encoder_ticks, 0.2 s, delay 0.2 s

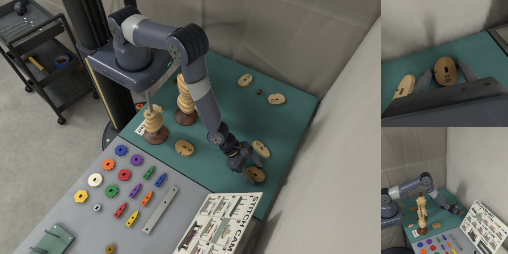R joints 15 74 72 145 21 24, 723 -123 17, 79 1 -62, 1 -100 0, 69. Torso joints 590. Base. Camera 727 -592 986, -28 44 -85, 84 55 1
2213,2892,2872,3695,2291,2319,69,590,0,0,2048

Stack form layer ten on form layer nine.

2213,2894,2872,3699,2292,2315,47,590,0,0,2048
